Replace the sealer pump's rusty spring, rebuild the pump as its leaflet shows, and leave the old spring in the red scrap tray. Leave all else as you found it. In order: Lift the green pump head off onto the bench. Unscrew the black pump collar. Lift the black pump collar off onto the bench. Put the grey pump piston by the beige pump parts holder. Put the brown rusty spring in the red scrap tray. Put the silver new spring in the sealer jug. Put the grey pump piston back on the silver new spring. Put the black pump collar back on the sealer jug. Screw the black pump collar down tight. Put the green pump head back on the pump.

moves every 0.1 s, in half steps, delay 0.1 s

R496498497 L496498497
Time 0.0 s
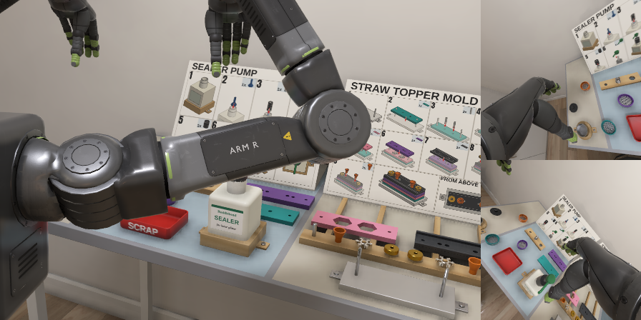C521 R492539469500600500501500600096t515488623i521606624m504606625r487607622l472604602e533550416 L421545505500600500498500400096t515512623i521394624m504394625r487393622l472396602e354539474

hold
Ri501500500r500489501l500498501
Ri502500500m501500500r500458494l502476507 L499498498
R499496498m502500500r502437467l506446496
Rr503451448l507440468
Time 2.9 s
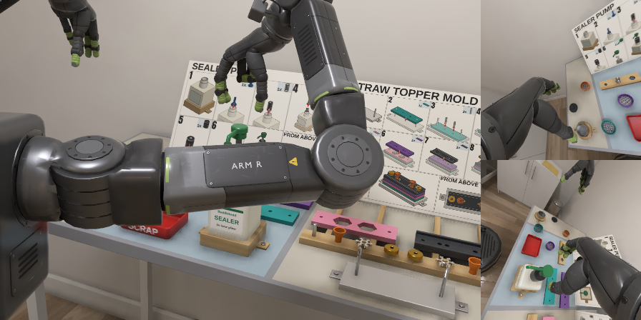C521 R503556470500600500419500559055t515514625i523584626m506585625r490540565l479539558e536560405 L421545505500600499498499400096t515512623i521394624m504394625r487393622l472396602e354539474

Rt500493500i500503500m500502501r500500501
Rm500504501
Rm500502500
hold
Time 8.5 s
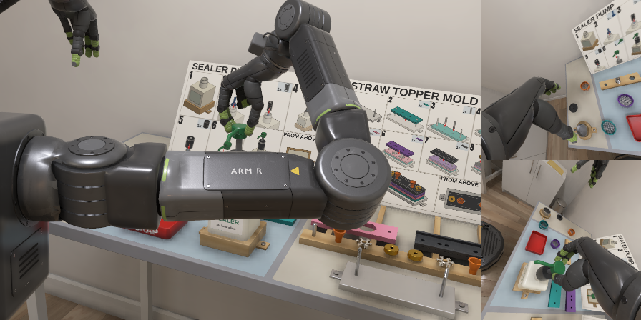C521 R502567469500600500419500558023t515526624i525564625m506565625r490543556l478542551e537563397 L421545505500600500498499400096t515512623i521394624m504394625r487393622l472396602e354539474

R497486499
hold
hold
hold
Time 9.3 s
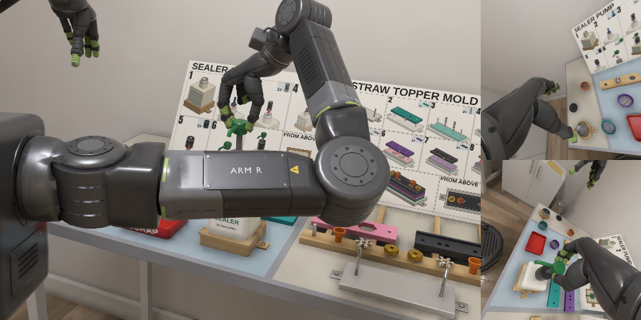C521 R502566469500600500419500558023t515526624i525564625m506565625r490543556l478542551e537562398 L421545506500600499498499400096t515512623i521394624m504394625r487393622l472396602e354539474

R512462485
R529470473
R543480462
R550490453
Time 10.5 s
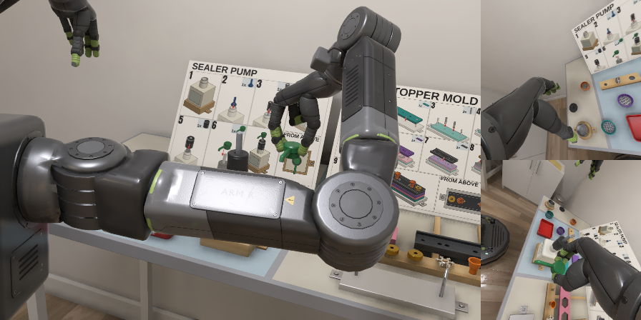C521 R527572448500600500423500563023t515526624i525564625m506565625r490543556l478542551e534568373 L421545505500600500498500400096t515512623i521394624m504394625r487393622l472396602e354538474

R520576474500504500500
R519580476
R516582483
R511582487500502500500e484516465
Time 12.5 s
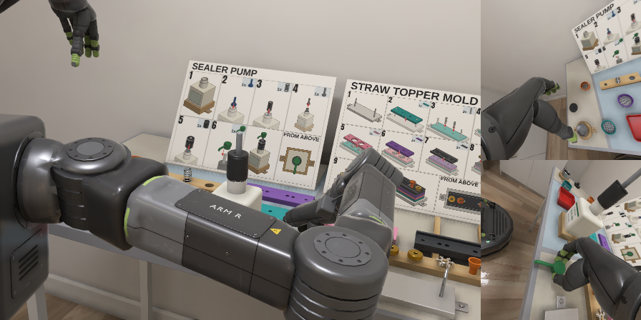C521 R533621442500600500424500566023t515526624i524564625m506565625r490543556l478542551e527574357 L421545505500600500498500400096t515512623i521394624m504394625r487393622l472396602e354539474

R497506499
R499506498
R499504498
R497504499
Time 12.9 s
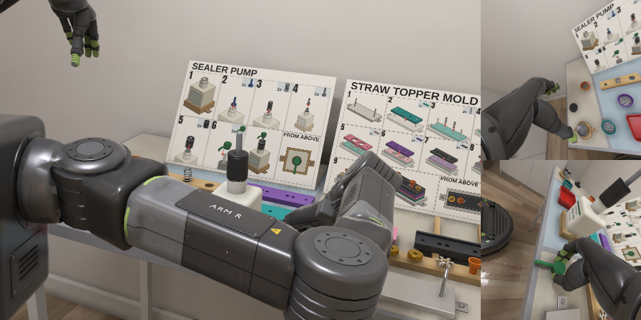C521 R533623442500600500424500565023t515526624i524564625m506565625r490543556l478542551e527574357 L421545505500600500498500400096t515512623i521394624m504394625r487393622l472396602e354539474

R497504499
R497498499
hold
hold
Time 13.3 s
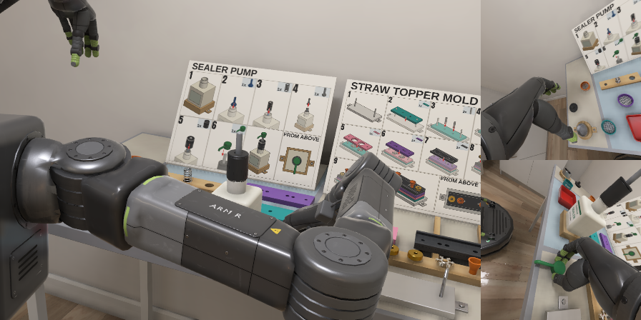C521 R533623442500600500424500566023t515526624i524564625m506565625r490543556l478542551e527574357 L421545505500600500498500400096t515512623i521394624m504394625r487393622l472396602e354539474

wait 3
Rt505535486m499484493
Rt502518495i498490497m500492497
Rt500499500i500501500m501500500
Rm500501500
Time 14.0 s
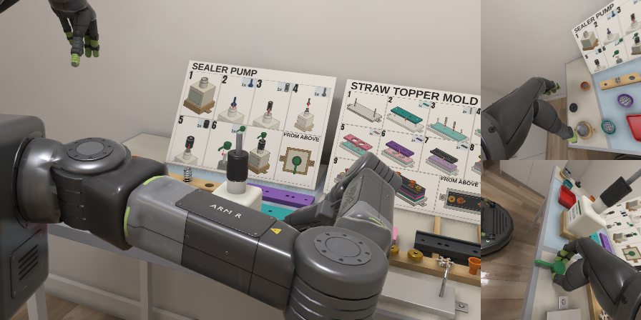C521 R533623442500600500424500565024t515526624i524564626m506565625r490543556l478542551e527574357 L421545505500600500498500400096t515512623i521394624m504394625r487393622l472396602e354539474

Rt500499500i500501500m500502500
Rt500499500i500502500m500502500
Rt500498500i500503500m500503500
Rt500493500i500510500m500508500r500499502l500499501
Rt500489500i499514500m500513500r500498506l501498505
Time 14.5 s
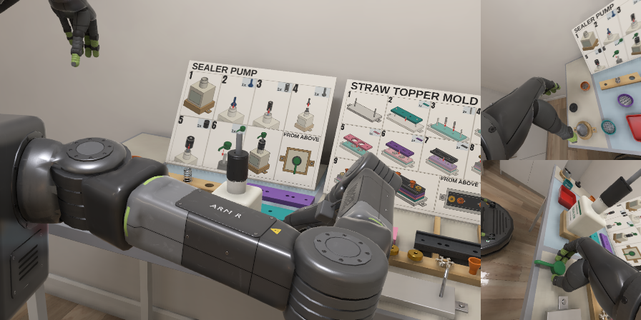C521 R533623442500600500424500565031t515522624i525568626m506569625r490543556l478542551e527574357 L421545505500600500498500400096t515512623i521394624m504394625r487393622l472396602e354539474

Rt500492500i499510500m500510500r500499504l500498504
Rm500505500r500497504l501498505
Rr500498504l501499504
Rl501500504
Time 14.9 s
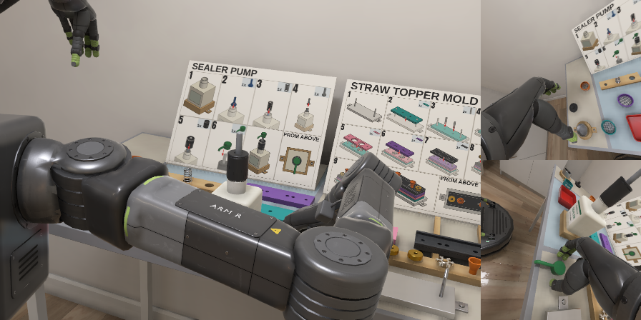C521 R533623442500600500424500565052t515513624i524580626m506580625r490540562l478539556e527574357 L421545505500600500498500400096t515512623i521394624m504394625r487393622l472396602e354539474

Rl500500502
Rr500501502
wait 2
R497486499t500499500i500501500m500501500
R497472499t500498500i500503500m500503500
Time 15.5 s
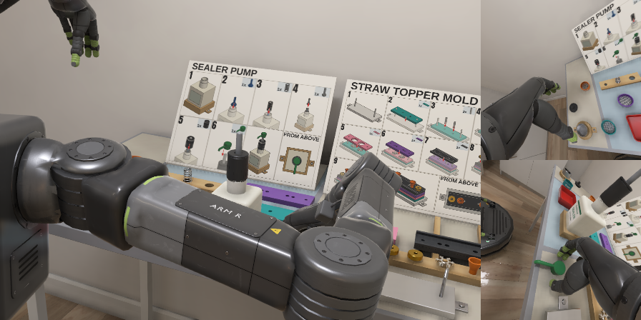C521 R533623442500600500424500566052t515513624i524580626m506580625r490540566l479539559e527574357 L421545505500600500498500400096t515512623i521394624m504394625r487393622l472396602e354539474

R497460499t500497500i500504500m500504500
R497456499t500497500
R497468499
hold
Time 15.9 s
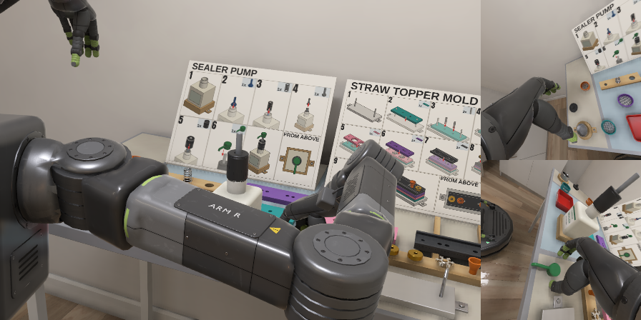C521 R532616442500600500424500566059t515510624i524584626m506584625r490540566l479539559e527573357 L421545505500600500498500400096t515512623i521394624m504394625r487393622l472396602e354539474

hold
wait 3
R498498501
hold
hold
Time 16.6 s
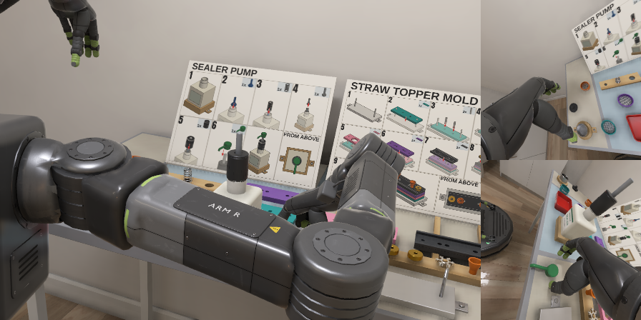C521 R533615442500600500424500565059t515509624i524584626m506584625r490540566l479539559e527573357 L421545505500600500498500400096t515512623i521394624m504394625r487393622l472396602e354539474

hold
R500492500 L496494497
R499482498502500499500e503468496 L498482496e503484494
R499468498e503438494 L497466495502500499500e507470487
R498454496e505424493 L499450494e510462485
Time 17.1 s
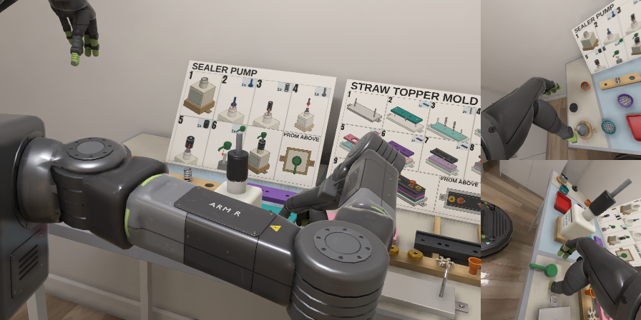C521 R533613442500600500424500566059t515509624i524584626m506584625r490540566l479539559e528567356 L421543505500600500498500400096t515512623i521394624m504394625r487393622l472396602e354536473

R498446496e507428496 L497444495e516460483
R497442499e507428496 L498442496e516456483
R497450499e507432496 L497452499e510460485
R498452501e506436499 L496456502e510462485
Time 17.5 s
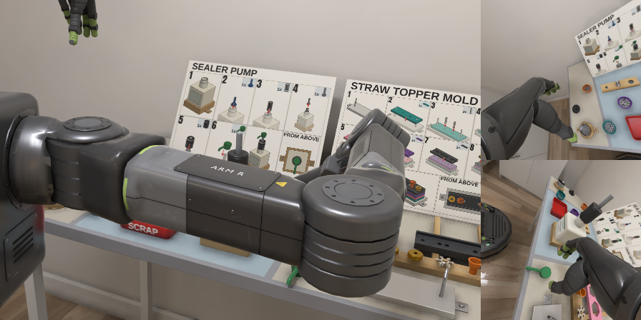C521 R533603442500600501424500566059t515509624i524584626m506584625r490540566l479539559e529553355 L421532504500600500498500400096t515512623i521394624m504394625r487393622l472396602e356528470

R498458501e506448499 L496460502e510466488
R498456501e506448499 L496460502e512466489
R498452501e506442499 L498454501e511462487
R498450501e504436500 L498452501e512458489
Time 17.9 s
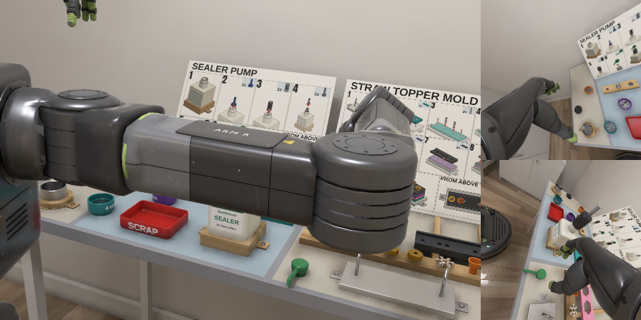C521 R533594442500600501425500566059t515509624i524584626m506584625r490540566l479539559e530541355 L421523504500600500498500400096t515512623i521394624m504394625r487393622l472396602e358521467

R497452499e504440500 L498454501e512460489
R498452501e504440500 L496456502e512462489
R498454501e504440503 L497456504e511462492
R498460501e505440504 L497462504e510464493
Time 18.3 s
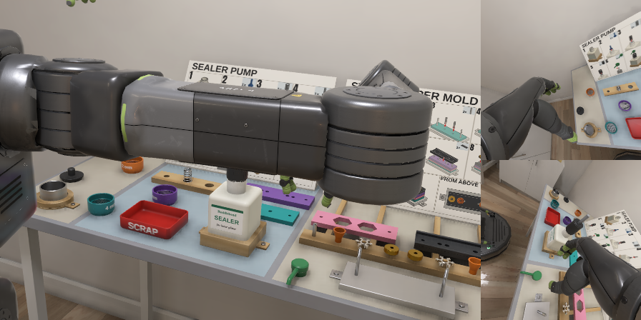C521 R533585442500600501424500566059t515509624i524584626m506584625r490540566l479539559e531529355 L421514505500600500498500400096t515512623i521394624m504394625r487393622l472396602e359513465

R498472501e505446504 L497474504498500501500e506472495
R498484501
hold
hold
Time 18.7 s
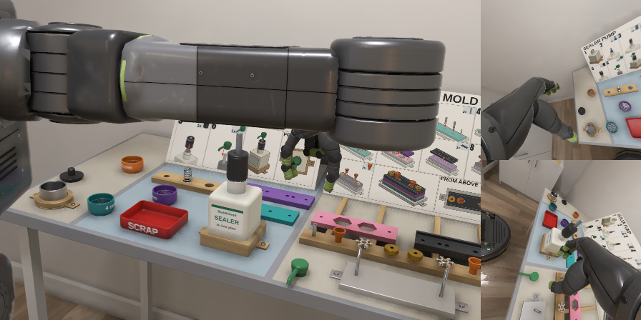C521 R533580442500600501424500566059t515509624i524584626m506584625r490540566l479539559e531522356 L421510505499600499498499400096t515512623i521394624m504394625r487393622l472396602e360510465

hold
R497496499
hold
R496494500500504500500
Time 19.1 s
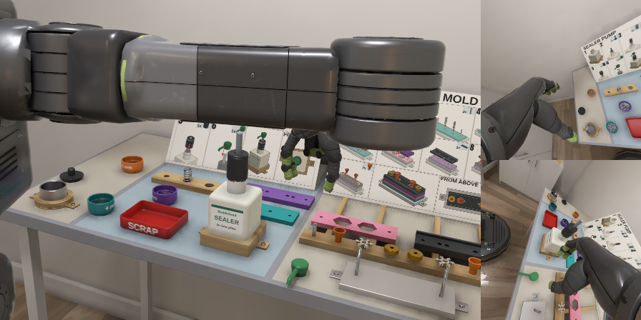C521 R533580442500600501424500566059t515509624i524584626m506584625r490540566l479539559e531522356 L421510505499600499498499400096t515512623i521394624m504394625r487393622l472396602e360509465

R493484504498512501500
R492476506500518500500
R490472507499524498500
R489470508500526500500i500501500
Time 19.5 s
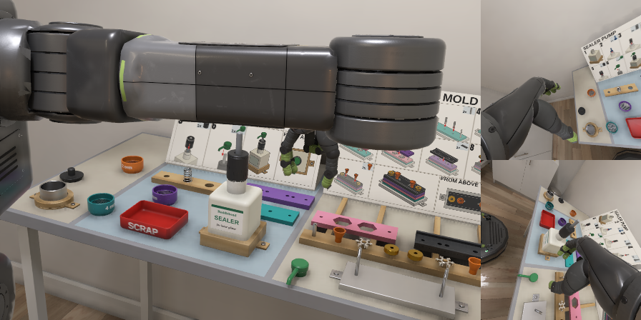C521 R532577443500600500431500572059t515509624i524584626m506584625r490540566l479539559e530521354 L421510505499600499498499400096t515512623i521394624m504394625r487393622l472396602e360509465

R487468509500528500500e491482487
R485466510500530500500
R484466513500532500500
R484464513502532499500m500501500
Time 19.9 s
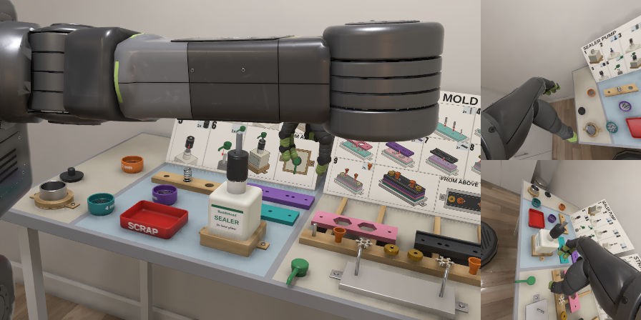C521 R530572445500600500446501584060t515509624i524585626m506584625r490540566l479539559e529517351 L421510505499600499498499400096t515512623i521394624m504394625r487393622l472396602e360510465

R482468514500534500500
R481472515500536500500
R478474518500536500500
R476478519500538500500t500499500
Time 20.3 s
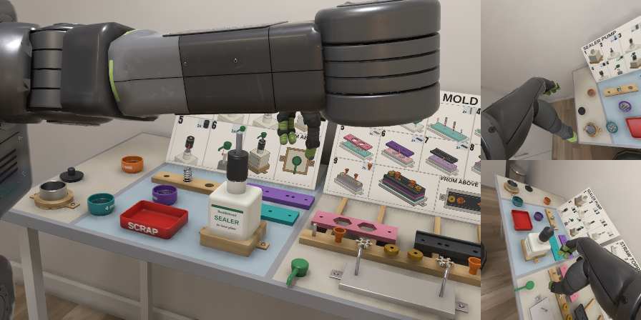C521 R527566447500600500468501595060t515509624i524585626m506585625r490540566l479539559e527513349 L421510505499600499498499400096t515512623i521394624m504394625r487393622l472396602e360510465

R477482521500540500500
R477488521500540500500
R474492523502540499500
R468496526502540499500i500501500m500501500
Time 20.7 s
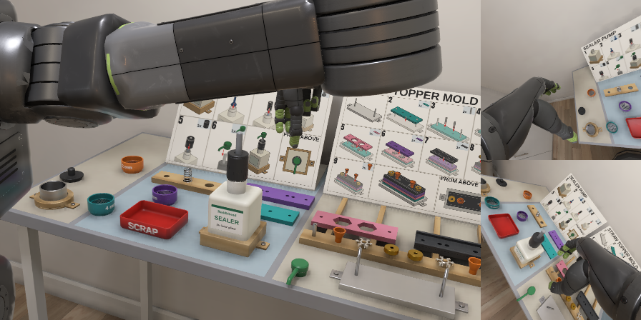C521 R523563452500600499494501600061t515508624i524585626m506585625r490540566l479539559e526506351 L421510505499600499498499400096t515512623i521394624m504394625r487393622l472396602e360510465

R462498531500542500500e511486535
R458498536500542500500
R456498537500542500500
R458496536500540500500t500499500
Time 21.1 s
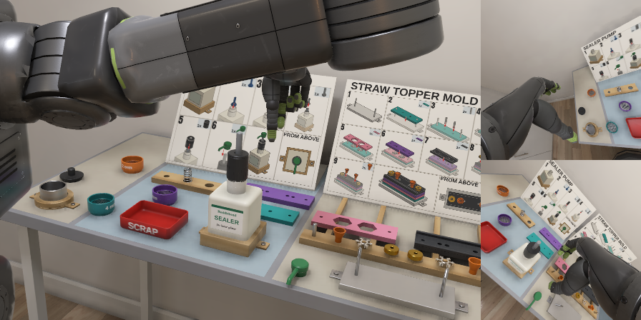C521 R516563458501600499523501597062t515508624i524585626m506586625r490540566l479539559e529505360 L421510505499600499498499400096t515512623i521394624m504394625r487393622l472396602e360510465

R460496537500540500500
R461496534500540500500
R465498532502538499500
R469498527502536499500
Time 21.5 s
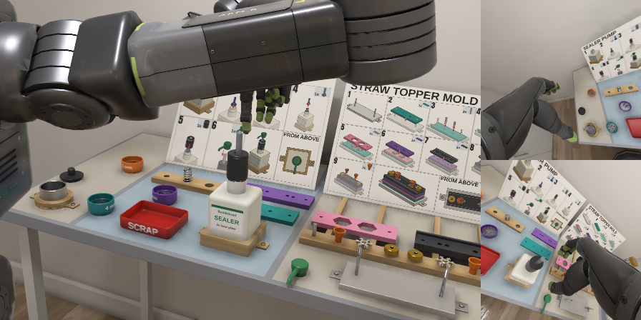C521 R508563465500600499548501588063t515508624i524585626m506586625r490540566l479539559e535515376 L421510505499600499498499400096t515512623i521394624m504394625r487393622l472396602e360510465

R473498521500534500500
R478498514500532500500
R484498508500530500500e496570570
R489504506500528500500
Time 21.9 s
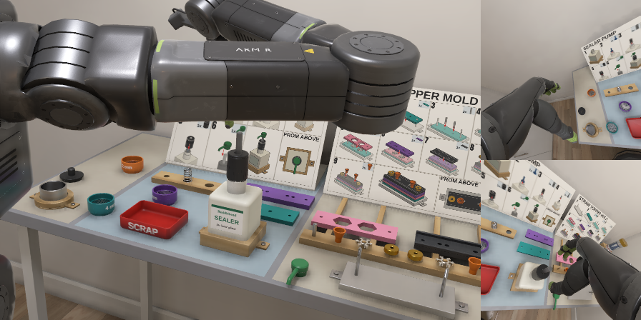C521 R504563469500600500567500574063t515508624i524585626m506586625r490540566l479539559e537532393 L421510505499600499498499400096t515512623i521394624m504394625r487393622l472396602e360510465

R494516501499526498500
R497532499499524498500
R496546497500522500500
R496548497500518500500
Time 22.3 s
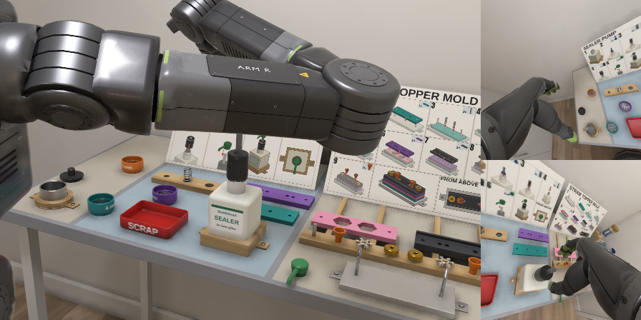C521 R503567470500600500579500561063t515508624i524585626m506586625r490540566l479539559e535538399 L421510505499600499498499400096t515512623i521394624m504394625r487393622l472396602e360510465

R498530496
hold
hold
hold
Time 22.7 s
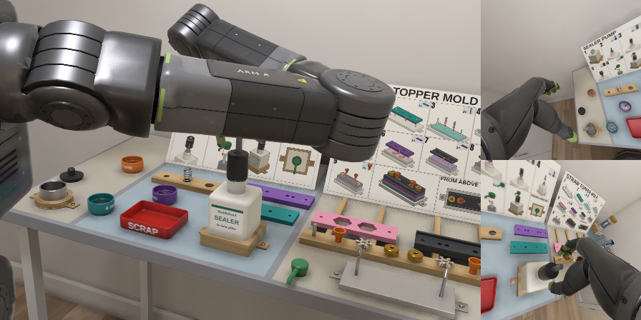C521 R503573469500600500583500556063t515508624i524585626m506586625r490540566l479539559e535540399 L421510505499600499498499400096t515512623i521394624m504394625r487393622l472396602e360510465

R497496499
R497498499t500501500m500499500
R497508499
R497522499
R497530499t500503500m500499500
R497532499t500501500
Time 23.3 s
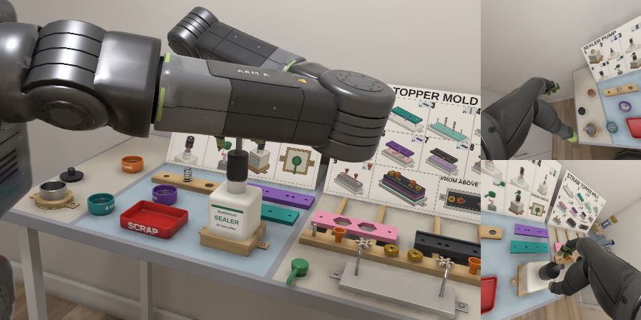C521 R503576470500600500583500556062t515508624i524585626m506585625r490540566l479539559e535540399 L421510505499600499498499400096t515512623i521394624m504394625r487393622l472396602e360510465

R496532497t500503500m500498500
R496530497500500500500t500510500i500495500m500495500r500500498l500500499
R497520499t500501500i500498500m500499500r500500501l500500501
R497508499t500497500r500500501l500500501
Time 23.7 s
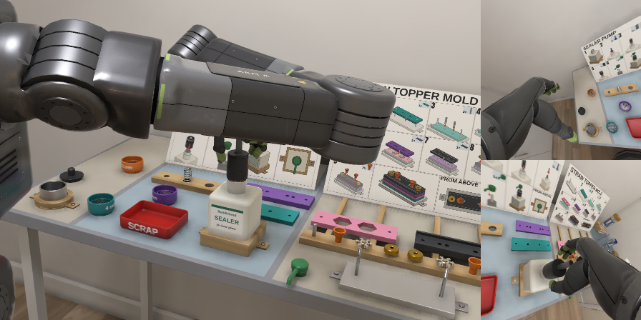C521 R503582469500600500583500556052t515515624i524583626m506582625r490540565l478539559e535541398 L421510505499600499498499400096t515512623i521394624m504394625r487393622l472396602e360510465

Rt500495500
hold
hold
Rt500505500i500496500m500496500
Rm500495500
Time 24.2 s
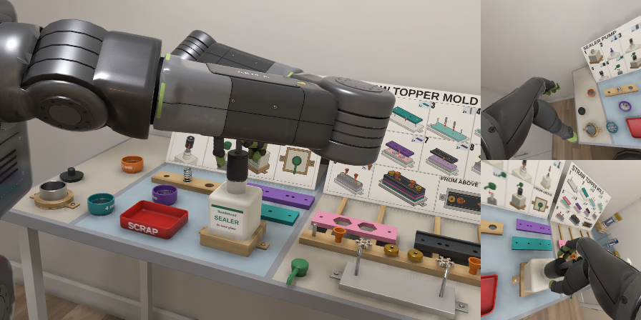C521 R503583470500600500583500556057t515511624i524583626m506583625r490540566l478539560e535541398 L421510505499600499498499400096t515512623i521394624m504394625r487393622l472396602e360510465

Rt500505500i500496500m500495500
Rt500504500i500495500m500495500
Rt500504500i500495500m500495500
Rt500504500i500494500m500495500
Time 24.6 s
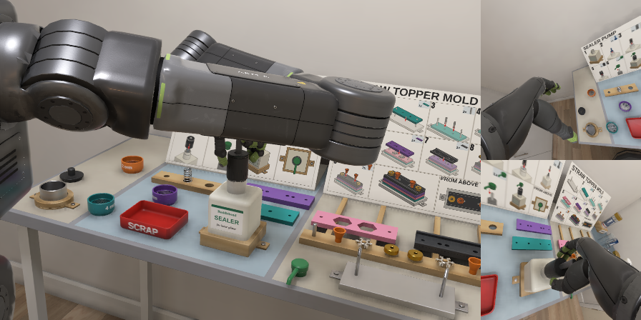C521 R503583470500600500583500556044t515517625i524577626m506576625r490540566l478539560e535541398 L421510505499600499498499400096t515512623i521394624m504394625r487393622l472396602e360510465

Rt500504500i500494500m500495500
Rt500504500i500494500m500495500
Rt500504500i500493500m501500500
Rt500510498i499494498m500495498r500500499l501500499
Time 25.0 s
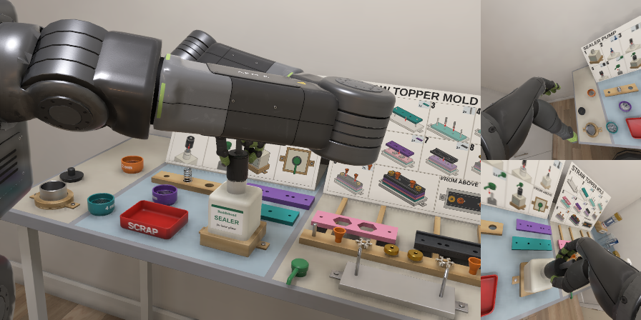C521 R503583470500600500583500556035t515521625i524570626m507572625r490540566l479539560e535541398 L421510505499600499498499400096t515512623i521394624m504394625r487393622l472396602e360510465

Rt502525493i498488496m499488496r500500497l501500497
Rt504537486i498481493m499482493
Rt504536486r500500497l501500497
Rt504537486i497479494m500481493r500500497l501500497
Rr500500497
Rr500500497l500500498
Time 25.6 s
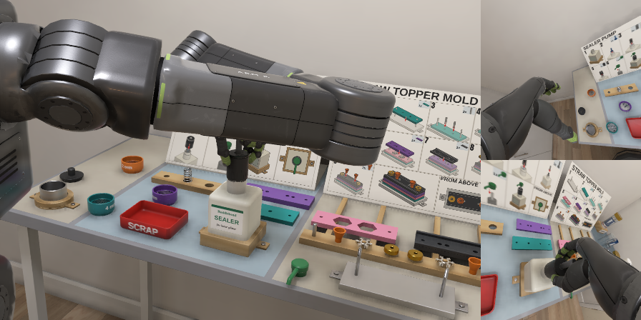C521 R503583469500600500583500556032t515523624i524570625m506571625r490540561l480539555e535541398 L421510505499600499498499400096t515512623i521394624m504394625r487393622l472396602e360510465

Rr500500497l500500498
hold
Rr500501498l500501498
hold
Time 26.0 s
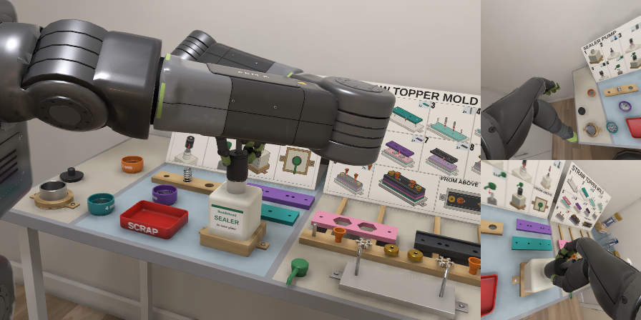C521 R503583470500600500583500556032t515523624i524570626m506570625r490541558l479540552e535541398 L421510505499600499498499400096t515512623i521394624m504394625r487393622l472396602e360510465

hold
R499496498500488500500r499501499l500501499
R499496498500476500500
R497496499500470500500
R497496499500470500500m499483493r500501499l500501499
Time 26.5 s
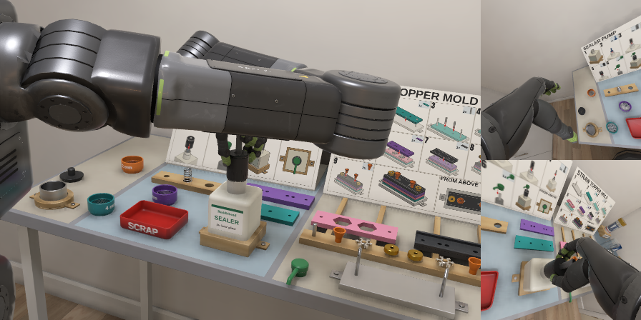C521 R503583469500600499575500566032t519522624i523570626m506569625r490541557l478541551e536536394 L421510505499600499498499400096t515512623i521394624m504394625r487393622l472396602e360510465

R496496500500470500500
R496496500500468500500t498537485r500502499
R496496500500468500500t495537485m501485494
R496496500500468500500
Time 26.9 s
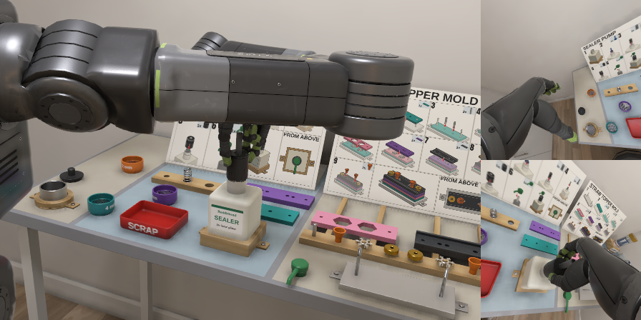C521 R503583469500600499560500580031t521523624i523570626m505568625r490543556l478542550e537528388 L421510505499600499498499400096t515512623i521394624m504394625r487393622l472396602e360510465

R496496500501468502500
R497496499501470502500t494537486
R497496499502480499500
hold
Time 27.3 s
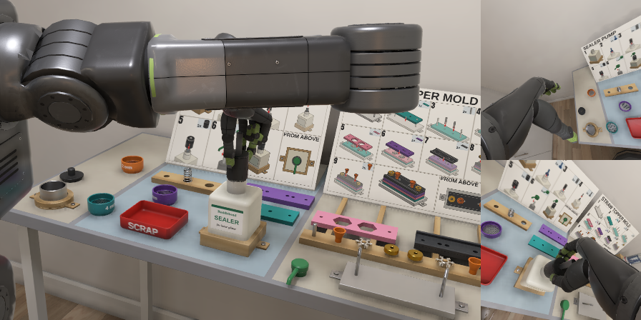C521 R503583470500600500545500590032t516523624i524570626m506570625r490543556l478542550e537521383 L421510505499600499498499400096t515512623i521394624m504394625r487393622l472396602e360510465

R500496500500498500500
Rt503536486i498480494m499481493
hold
hold
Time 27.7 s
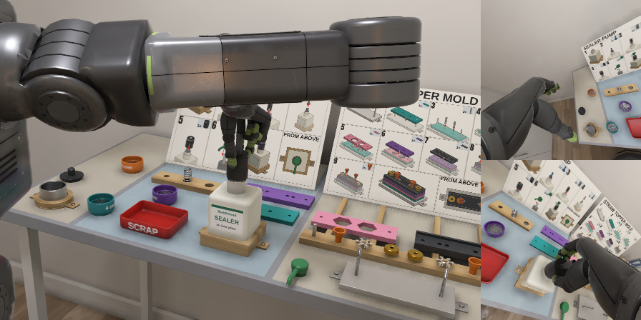C521 R502583470500600500544500590032t512523624i525569626m506570625r490543556l478542550e537520383 L421510505499600499498499400096t515512623i521394624m504394625r487393622l472396602e360510465

R501498497500476500500
R501498497500450500500
R501496497500436500500t505537486m500482493
R501498497500436500500
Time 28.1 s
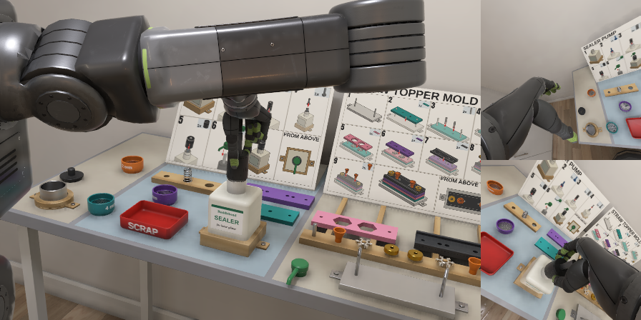C521 R502583470500600500518500598032t513523624i525569626m506570625r490543556l478542550e535513379 L421510505499600499498499400096t515512623i521394624m504394625r487393622l472396602e360510465

R501498497500436500500
R501498497500436500500
R502498499500434500500
R502498499500434500500
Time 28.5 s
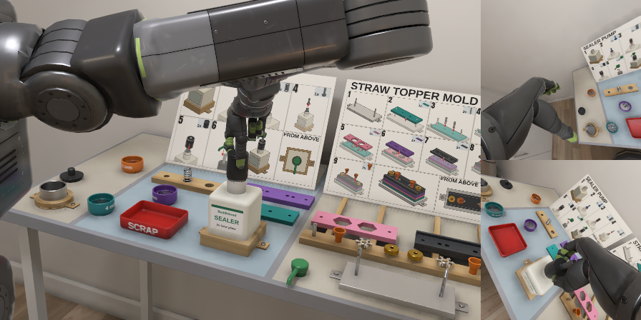C521 R502583469500600500474501597032t513523624i525569626m506570625r490543556l478542550e534508377 L421510505499600499498499400096t515512623i521394624m504394625r487393622l472396602e360510465

R502498499500434500500
R502498499500434500500t505537485i496480493
R500498500500434500500
R500498500500434500500
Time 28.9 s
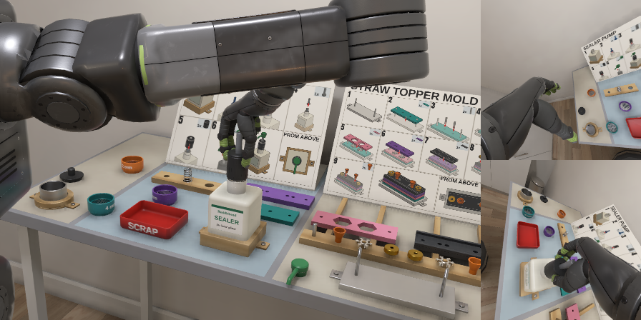C521 R502583469500600500435500576032t515523624i525569626m506570625r490543556l478542550e536516379 L421510505499600499498499400096t515512623i521394624m504394625r487393622l472396602e360510465

R500498500500434500500
R500498500500438500500
R500498500500458500500
hold
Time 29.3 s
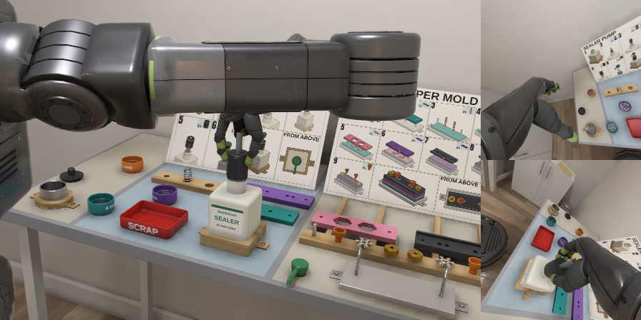C521 R503583469500600501411499545031t516523624i525570626m506570625r490543556l478542550e537526386 L421510505499600499498499400096t515512623i521394624m504394625r487393622l472396602e360510465

hold
hold
R500498500499474498500
R500498500499450498500
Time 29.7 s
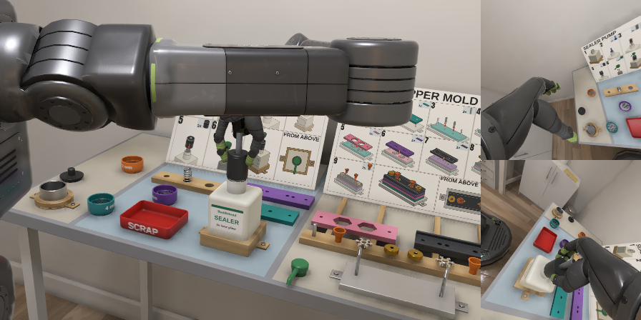C521 R503583469500600501408500539031t516523624i524570626m506570625r490543556l478542550e537528387 L421510505499600499498499400096t515512623i521394624m504394625r487393622l472396602e360510465

R500498500497436499500
R500496500497434499500
R500496500499432498500e484552565
R500498500500434500500t502535486
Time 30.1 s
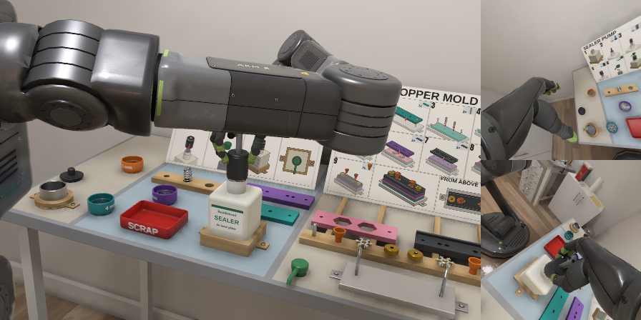C521 R503583469500600500400500496031t516524624i525570626m506570625r490543556l478542550e535539399 L421510505499600499498499400096t515512623i521394624m504394625r487393622l472396602e360509465

R499498498500434500500
R499498498499434498500
R500498500499434498500e479518559
R498496501499434498500e482498552
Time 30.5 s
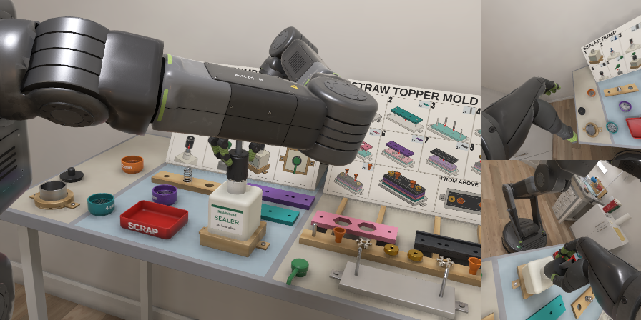C521 R503583469499600500412500453031t516524624i524570626m506570625r490543556l478542550e531545410 L421510505499600499498499400096t515512623i521394624m504394625r487393622l472396602e360509465

R497496499499436498500e488478545
R497498499499438498500e493458538
R500498500499440498500e495442534
R499496498500440500500e493438531
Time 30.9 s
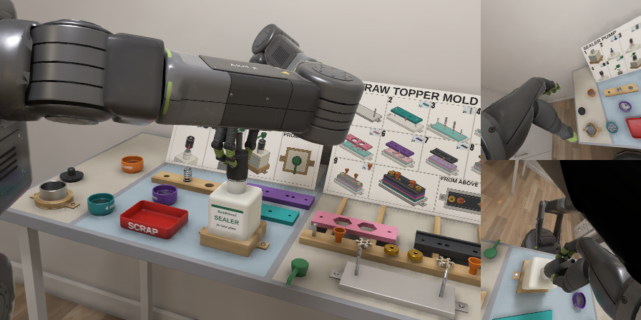C521 R503583469500600500439500421031t516524624i524570626m506570625r490543556l478542550e530538418 L421510505499600499498499400096t515512623i521394624m504394625r487393622l472396602e360509465

R499496498500454500500e493454522
hold
hold
hold
